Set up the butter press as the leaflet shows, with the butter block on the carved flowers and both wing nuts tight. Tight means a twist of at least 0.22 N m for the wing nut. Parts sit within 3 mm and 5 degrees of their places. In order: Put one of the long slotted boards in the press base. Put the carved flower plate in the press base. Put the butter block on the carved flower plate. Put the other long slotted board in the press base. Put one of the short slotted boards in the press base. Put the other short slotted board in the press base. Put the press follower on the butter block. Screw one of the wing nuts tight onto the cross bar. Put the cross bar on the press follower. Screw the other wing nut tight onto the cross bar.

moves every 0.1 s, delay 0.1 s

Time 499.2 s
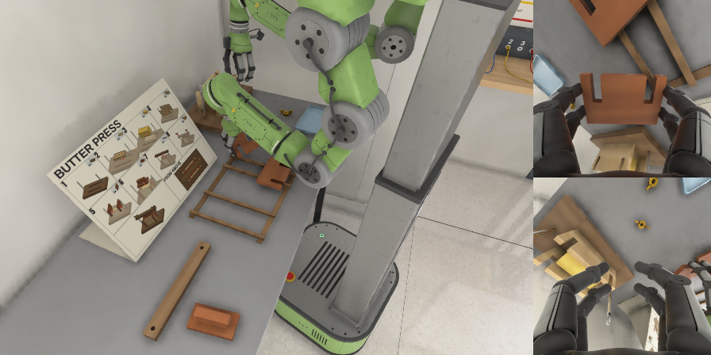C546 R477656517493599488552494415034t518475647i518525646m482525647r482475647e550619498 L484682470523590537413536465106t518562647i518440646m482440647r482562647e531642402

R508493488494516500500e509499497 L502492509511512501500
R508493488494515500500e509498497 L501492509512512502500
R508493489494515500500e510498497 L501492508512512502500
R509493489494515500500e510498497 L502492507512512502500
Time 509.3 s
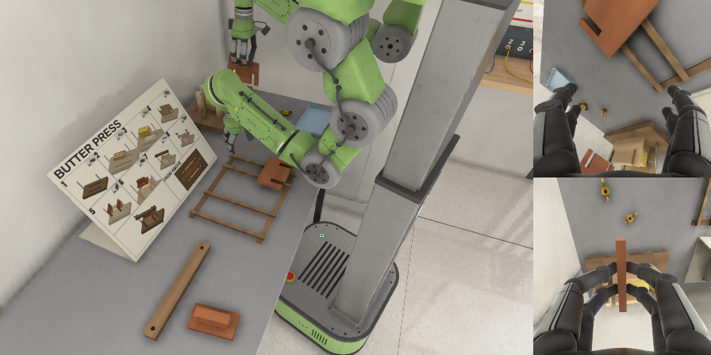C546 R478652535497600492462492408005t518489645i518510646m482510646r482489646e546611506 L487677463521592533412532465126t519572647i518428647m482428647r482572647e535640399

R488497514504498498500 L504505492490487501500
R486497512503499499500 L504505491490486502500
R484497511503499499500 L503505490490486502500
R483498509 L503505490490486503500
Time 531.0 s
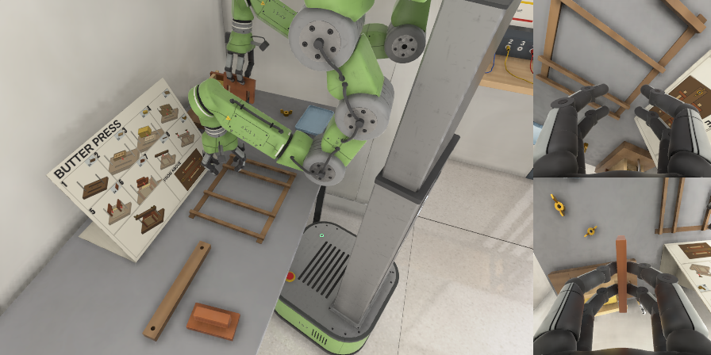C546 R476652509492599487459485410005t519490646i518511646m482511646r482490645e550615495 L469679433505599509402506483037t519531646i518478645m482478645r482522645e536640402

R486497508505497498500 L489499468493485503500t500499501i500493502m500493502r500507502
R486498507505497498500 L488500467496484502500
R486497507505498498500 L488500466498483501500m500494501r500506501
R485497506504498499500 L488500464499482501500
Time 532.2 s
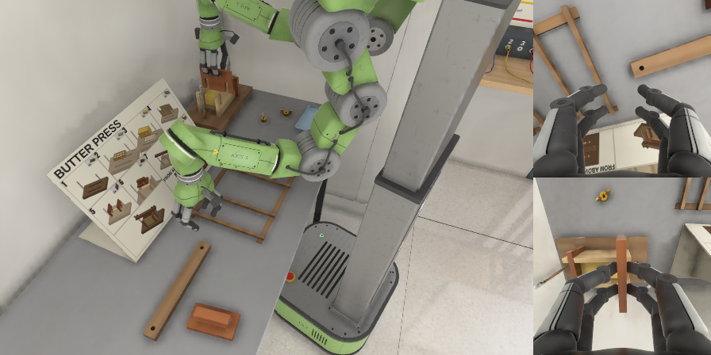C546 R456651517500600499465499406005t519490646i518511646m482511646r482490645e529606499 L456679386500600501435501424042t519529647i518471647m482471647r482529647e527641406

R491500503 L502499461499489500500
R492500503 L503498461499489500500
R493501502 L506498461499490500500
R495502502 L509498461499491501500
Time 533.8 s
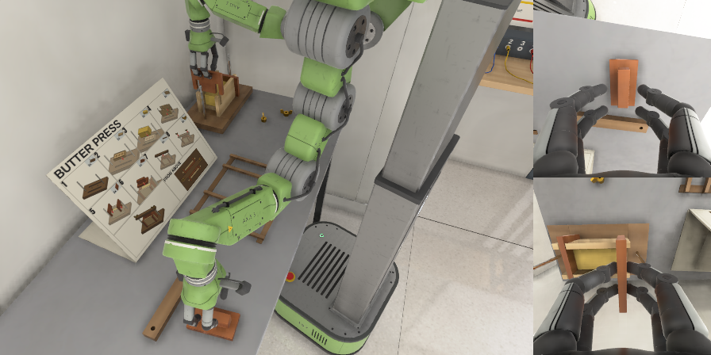C546 R449654519500600499465499406005t519490646i518511646m482511646r482490645e523604501 L469679330500600501474501403042t519529647i518471647m482471647r482529647e514639390

R502499500
hold
Lt500497500i500503500m500503500r500497500
L501500500t500497499i500504499m500505499r500496499
L501502500t500491498i500513497m500513497r500487497
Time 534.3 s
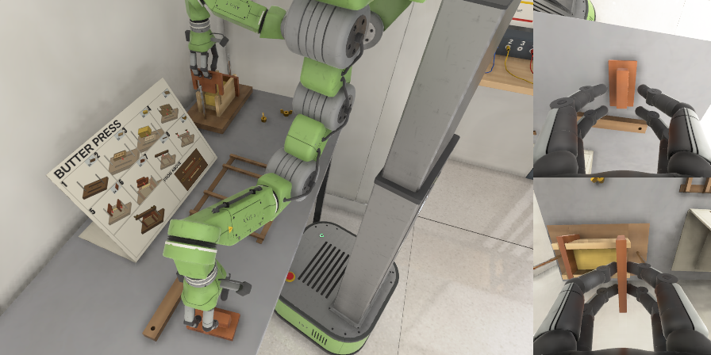C546 R449654519500600499465499406005t519490646i518511646m482511646r482490645e524605501 L469679330500600500474500403039t519528647i518472646m482472647r482528647e514639390

R501499501 L500505500t500498500i500503500m500503500r500497500
R501500502 L500507501t500494499i500509498m500509498r500491498
R502501501500501500500 L501508501t500504502i500495502m500494502r500506502
R502503500 L501508500t500503501i500495501
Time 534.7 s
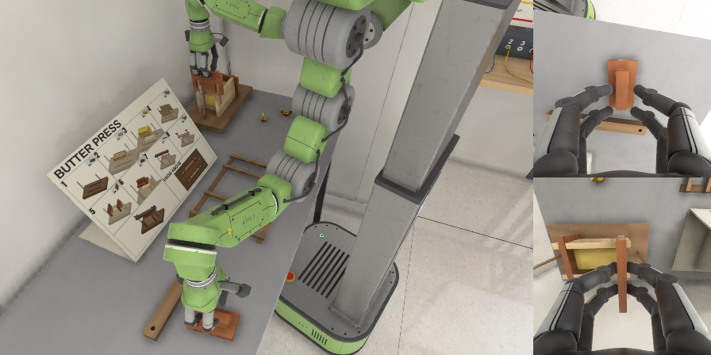C546 R449654520500600499465499406005t519490646i518511646m482511646r482490645e524605501 L469681330500600500474500403025t519522645i518481645m482481645r482519645e514640390

R502504500 L501508500t500504501
R501505500 L501508500m500497500
R501507500 L500508500r500501500
R501509500 L501508501
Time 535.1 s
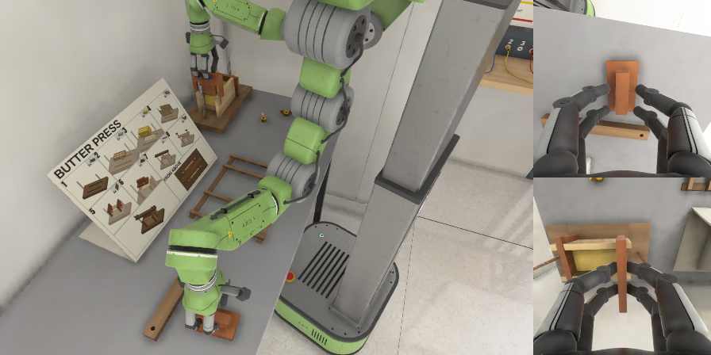C546 R449657519500600499464499407005t519490646i518511646m482511646r482490645e524606501 L469685330500600500474500403035t519526647i518475646m482474647r482526647e515642390

R502510500 L501508501
R502510500 L501509501
R502510500 L501508501
R502509500 L501507501
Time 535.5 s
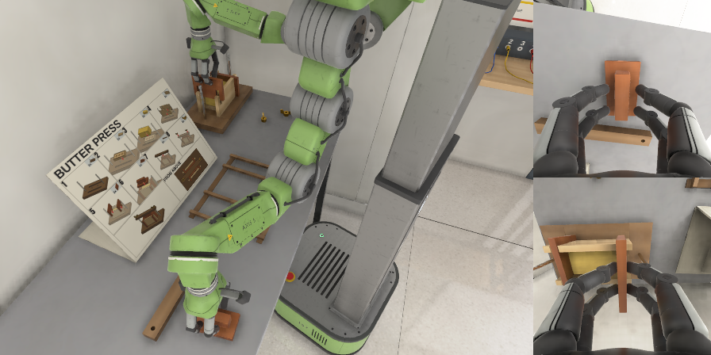C546 R449661519500600499464499407005t519490646i518511646m482511646r482490645e524608501 L469689331500600500474500403035t519526647i518474646m482474646r482526647e515643391

R502507501 L501505500
R502504501 L501503500
L502501500
hold
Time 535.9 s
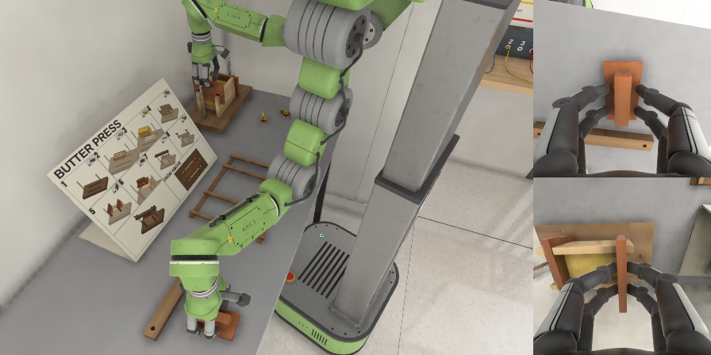C546 R449664520500600499465499407005t519490646i518511646m482511646r482490645e524609501 L469691331500600500474500403035t519526647i518474646m482474646r482526647e515643391

R501499500t500530482i500458468m500458468
hold
Lt500497500i500502500m500503500r500497500
Lt500495500i500504500m500505500r500495500
R502500500 Lt500495500i500504500r500495500
R502501500 Lt500495500i500504500m500505500r500495500
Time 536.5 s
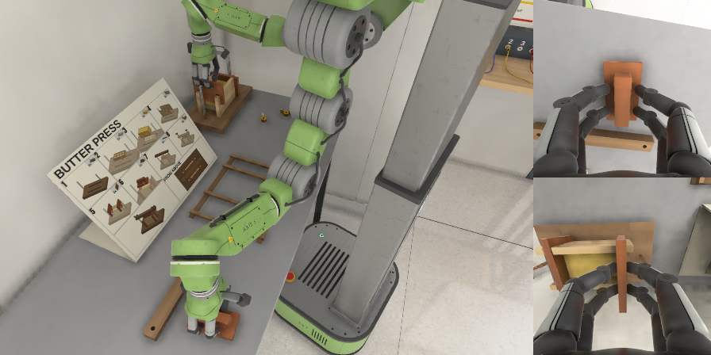C546 R449664520500600499465499407005t519490646i518511646m482510646r482489645e524609501 L469691331500600500474500403029t519522647i518477646m482477646r482523647e515643392

R501501500 Lt500495500i500504500m500505500r500495500
R501501500 L501500500t500495500i500504500m500505500r500495500
R501502500 Lt500495500i500504500m500505500r500495500
R502502500 Lt499500500i500504500m500499500r500494500
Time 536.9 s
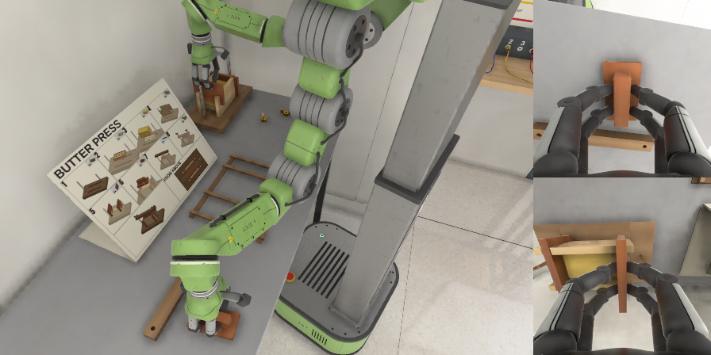C546 R449665520500600499465499407005t519490646i518511646m482510646r482489645e524610501 L469691330500600500474500403020t519517647i518481646m482481647r482518647e515643392

R502501500 Lt500496498i500505498m500506498r500494498
R502502500 Lt500489496i500514495m500516494r500485494
R501502500 Lt500483493i500522490m500524489r500478489
R501501500 Lt500483492i500524489m500525488r500476488
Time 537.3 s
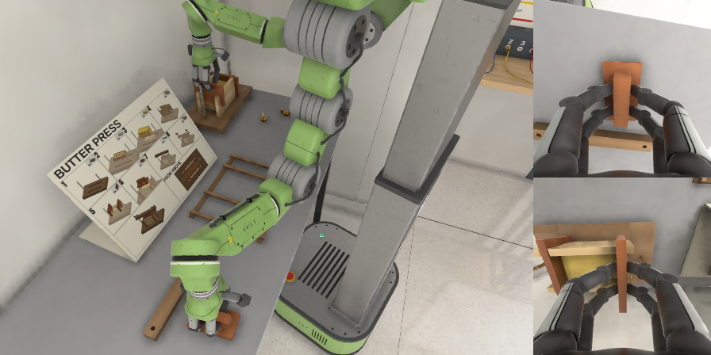C546 R449667519500600499465499406005t519490646i518510646m482510646r482489645e524610501 L469691331500600500474500403017t518515646i518482646m482482646r482516647e515643392

hold
R502500500 Lr500477489
Lt500484493
Lm500524489
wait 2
R502501500
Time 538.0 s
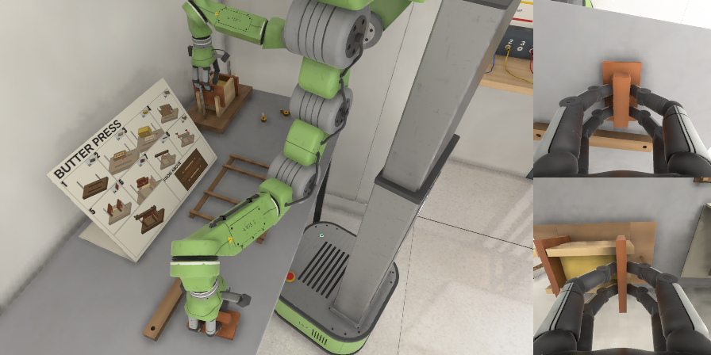C546 R449667519500600499465499406005t519490646i518510646m482510646r482489645e524610501 L469692331500600500474500403016t518515646i518483646m482483646r482515646e515643392

R502502501
R502504501
R501506500
R501507500
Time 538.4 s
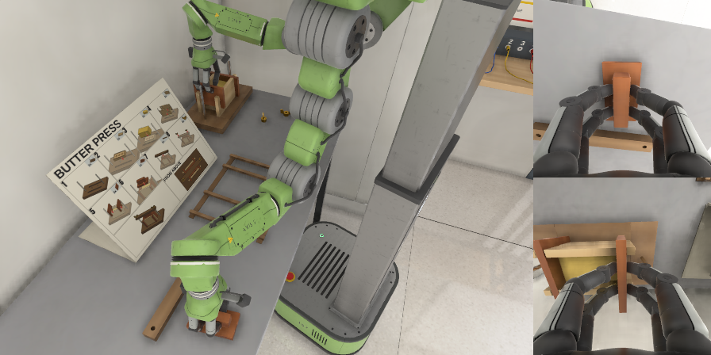C546 R449669520500600499464499407005t519490646i518511646m482510646r482489645e524611501 L469692330500600500474500403016t518515646i518483646m482483646r482515646e515643392

R501507500
R502507500
R502507501
R501506501
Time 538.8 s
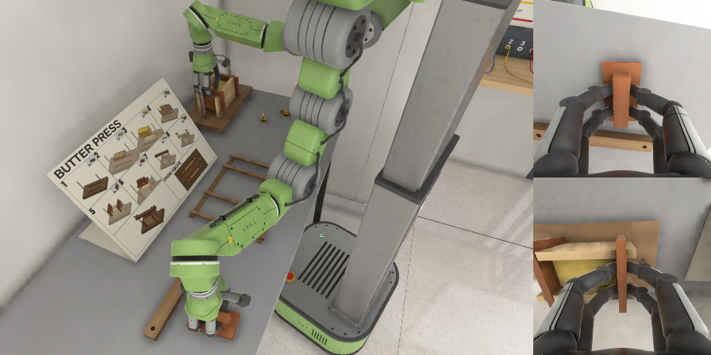C546 R449672520500600499465499406005t519490646i518511646m482510646r482489645e524612501 L469692331500600500474500403016t518515646i518483646m482483646r482515646e515643392

R502506500
R502505500
R501504501
R501503501
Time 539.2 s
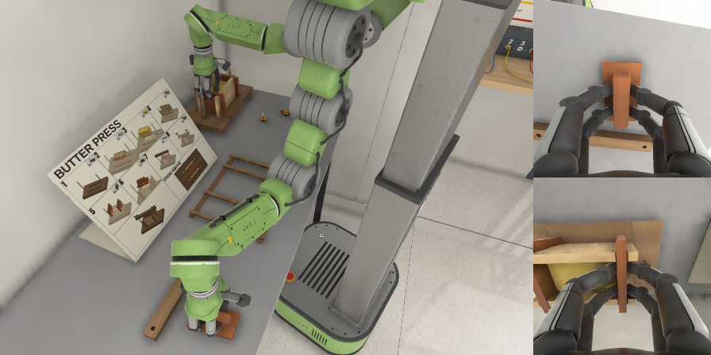C546 R449675520500600499465499406005t519490646i518511646m482510646r482489645e524613501 L469692331500600500474500403016t518515646i518483646m482483646r482515646e515643392

R502503500
R502504500
hold
hold
R502501500
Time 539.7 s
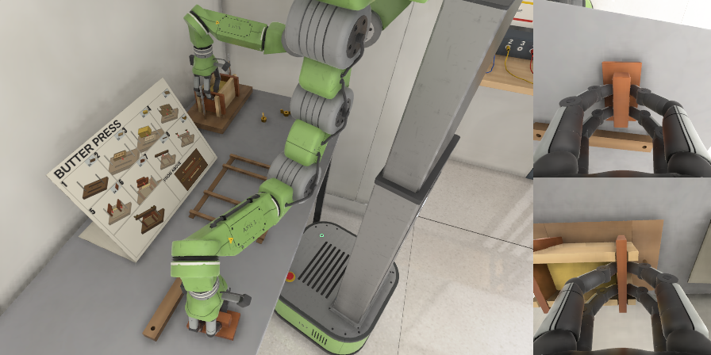C546 R449675520500600499465499407005t519490646i518511646m482510646r482489645e524612501 L469692330500600500474500403016t518515646i518483646m482483646r482515646e515643392

R502499500t500523488i500466478m500466478r500533479
Rt500508497i500487495m500487495r500512495
R502499500t500499500i500500501m500500501r500500501
R502499500t500499500i500501500m500501500r500499500
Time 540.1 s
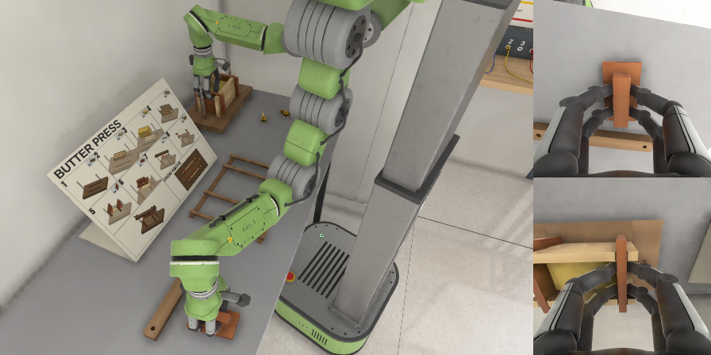C546 R449675520500600499465499406008t519488646i518512647m482512647r482488646e524613501 L469692331500600500474500403016t518515646i518483646m482483646r482515646e515643392

Rt500499499i500501499m500501499r500499499
Rt500499499i500501499m500501499r500498499
Rt500496500i500505500m500504500r500496500
Rt500494501i500505500m500506500r500495501
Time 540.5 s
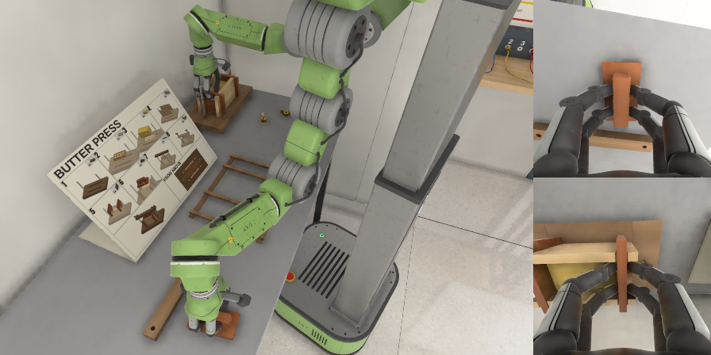C546 R449675520500600499465499406013t519486646i518514646m482514646r482486646e525613501 L469692331500600500474500403016t518515646i518483646m482483646r482515646e515643392

Rt500494501m500504500r500495501
Rt500495501r500497501
hold
Rr500498500
hold
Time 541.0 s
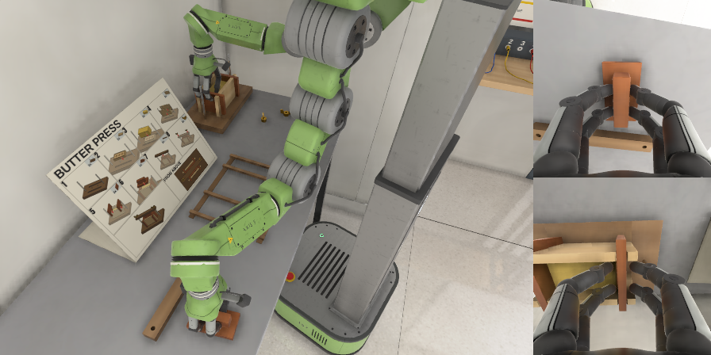C546 R449675520500600499465499406023t519480647i518519646m482518647r482481646e524613501 L469692330500600500474500403016t518515646i518483646m482483646r482515646e515643392

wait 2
R501499500r500501500 L501498500
R501494500e500494500 L501493500e500496500
R502486500t500502499i500498499m500498499r500502499e500486500 L501486501e500488500
R502478500t500502500i500500501m500501500r500500501e500480500 L501478500e500481500
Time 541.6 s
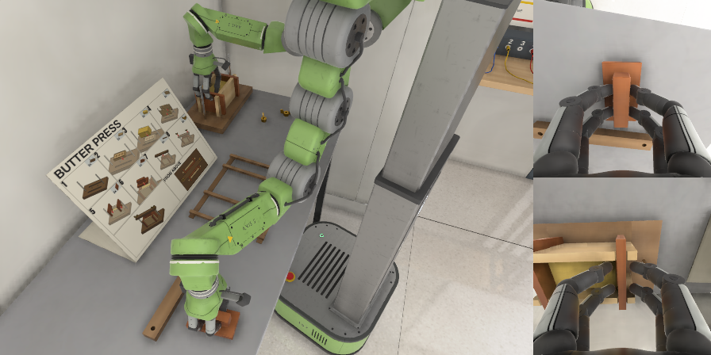C546 R449672519500600499465499407023t519480647i518518646m482518646r482482646e525610500 L469689331500600500474500403016t518515646i518483646m482483646r482515646e515641392

R502475500i500500501m500501500e500478500 L502475500e499478499
R502477500i500501500e499478500 L502476500e500478499
R501483500e499479500 L501482500e500479500
R501491500e499487500 L501490500e500487500
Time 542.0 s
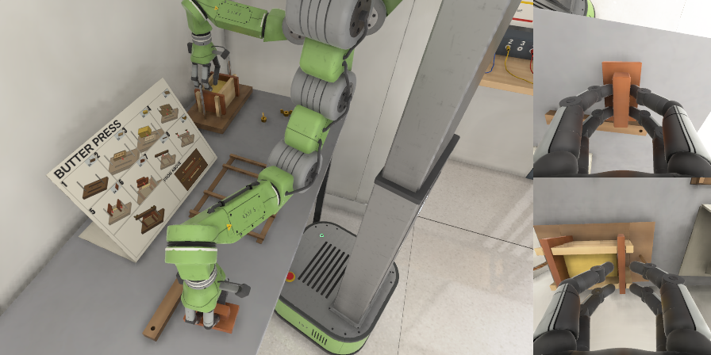C546 R449663519500600499465499406021t519481647i518518646m482519646r482481647e524601500 L469679330499600500474500403016t518515646i518483646m482483646r482515646e515632391

Rr500500499
hold
R501498501
hold
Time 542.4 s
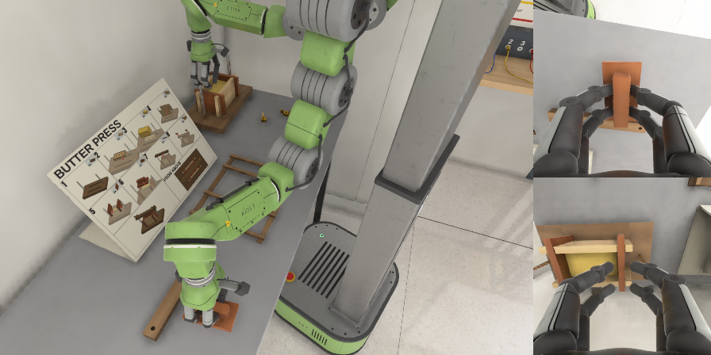C546 R449662520500600499465499406021t519481647i518519646m482519646r482481646e524600500 L469679330500600500474500403016t518515646i518483646m482483646r482515646e515631391

hold
R502497500 L500499503
R502494500 L499499506500499501500
R502491500 L497499513
R502488500500499500500 L494499520500499500500
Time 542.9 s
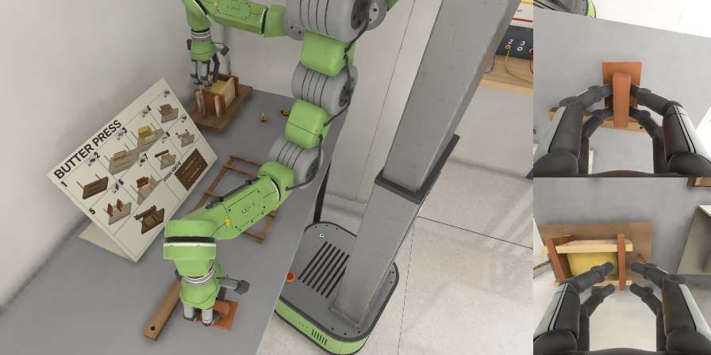C546 R449661519500600499464499407022t519481647i518519646m482519646r482481646e525600500 L468679332499600500475500403016t518515646i518483646m482483646r482515646e516631393

R505486501500496500500 L491500527500498500500
R509486501500494500500 L488499532500497500500
R515490501500490500500 L487499536500497500500
R520494502500487500500 L487499537501497500500
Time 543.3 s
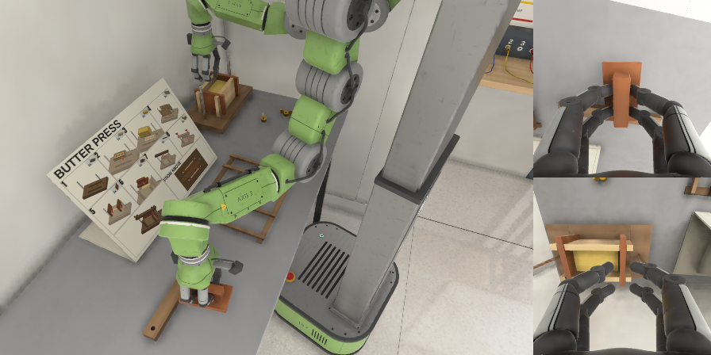C546 R451656520500600499471499404022t519481647i518519646m482519646r482481646e528600500 L463679344500600500478499402016t518515646i518483646m482483646r482515646e519631399

R524499502500484500500 L487500539501497501500
R526501503500482500500 L488500540501497501500
R527503503500480499500 L491500541500496500500
R528503504500480499500 L493500541500496500500
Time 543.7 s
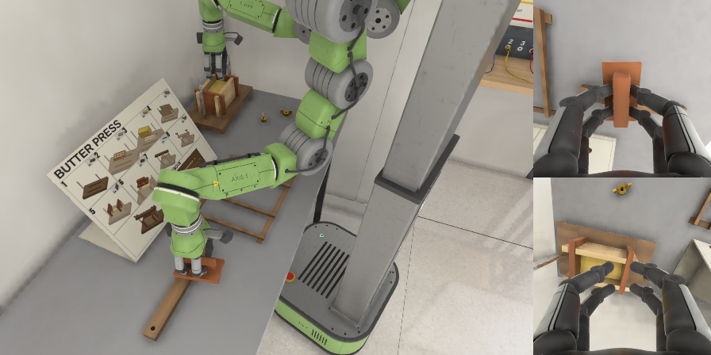C546 R461655520499600499495499400022t519481647i518519646m482519646r482481646e537604499 L458679361499600500483499402016t518515646i518483646m482483646r482515646e523631404

R527503504500481499500 L495500540501496501500
R527502504500481499500 L497499540501496501500
R527502503501481499500 L499499540501496500500
R526503502501481500500t500498499i500502500m500502500r500498500 L500499541501497500500
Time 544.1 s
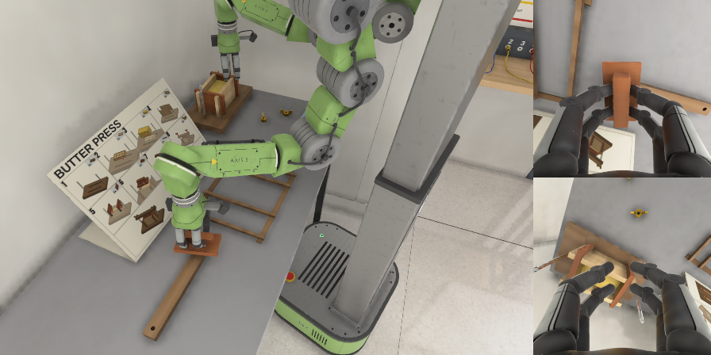C546 R472657522500600500524499403022t519481647i518519646m482519646r482481646e546607498 L456679378499600499489499401016t518515646i518483646m482483646r482515646e529630407

R524504502500481500500t500497499i500503500m500503500r500497500 L500499541501496500500
R522504503500480499500t500497500 L500499542501496500500
R520506503500480499500 L502499542501495500500
R517508502500481500500 L505499542501494500500
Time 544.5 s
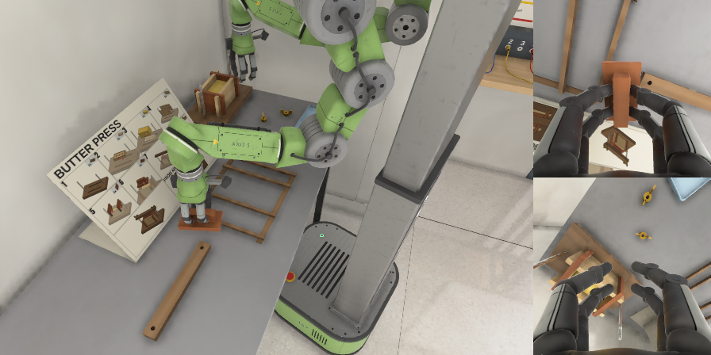C546 R482658522500600500551500414027t519478646i518521646m482521646r482479646e554609496 L456679396500600499495499400016t518515646i518483646m482483646r482515646e533629406

R517508502500481500500 L508499540501494501500e509500496
R517506502500481500500 L511500539501493501500e509500495
R517506502500481499500 L513499538501492500500e508499494
R517507502500481499500 L515498538502492500500
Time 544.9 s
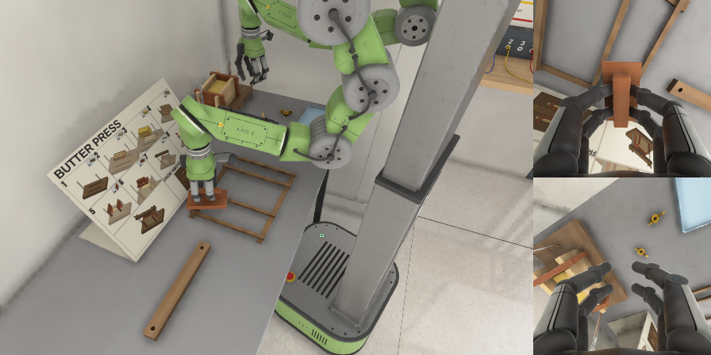C546 R489662523500600500573500431028t519478647i518522646m482521646r482478646e560610495 L460679413499600499505499400016t518515646i518483646m482483646r482515646e536628404

R517508502500481500500 L514498537502492500500
R516507502500481500500 L513498537501492500500
R516507502500481500500 L513497537501491499500
R516508502500481500500 L512495539501490499500
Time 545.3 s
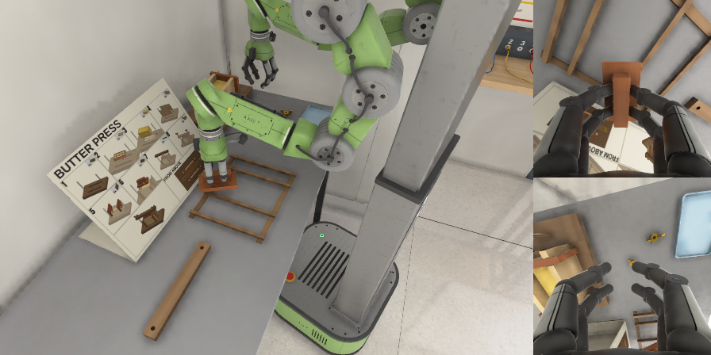C546 R496665524500600500589500455028t519478647i518522646m482521646r482478646e566611493 L466678429499600499517499401016t518515646i518483646m482483646r482515646e537627401

R516508502500481500500 L510494539501489500500
R516507502500481500500 L509492538501488500500t500485494i499524489m499524490r499477489
R516507502500481500500 L509490538501486500500
R516507502500481500500 L508488538501485500500
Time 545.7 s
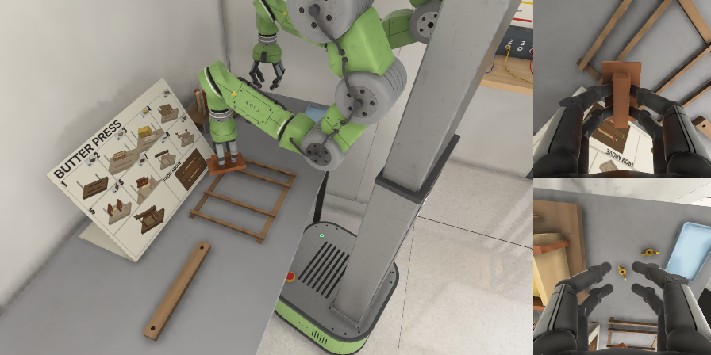C546 R502668525500600500598500482028t519478647i518522646m482521646r482478646e572612491 L470676445499600499533499406016t518515646i518483646m482483646r482515646e531625402

R516507502500481500500 L507487538501484500500
R516507501500480500500 L506487539501484500500
R514507500500481500500 L505487539501484499500
R512507500500481500500 L504486539501484499500
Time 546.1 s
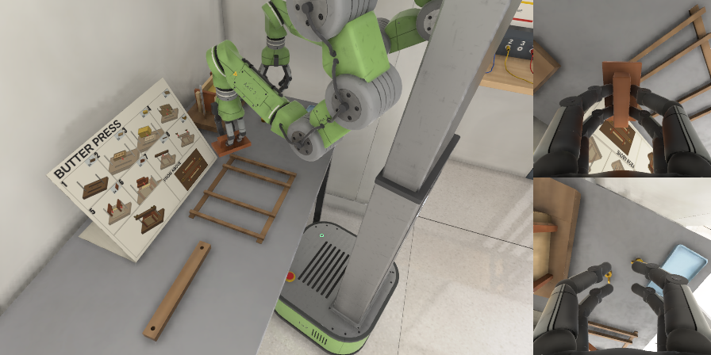C546 R509672526500600500599500511028t519478647i518522646m482521646r482478646e577612489 L474671462499600499554499416016t518515646i518483646m482483646r482515646e524622409

R509507500500481500500e507496497 L503487538501485500500e483495523
R507507498500481500500 L502488539501485500500
R506507497500481500500 L501489539501486500500
R505506497500481500500 L500489540501487500500
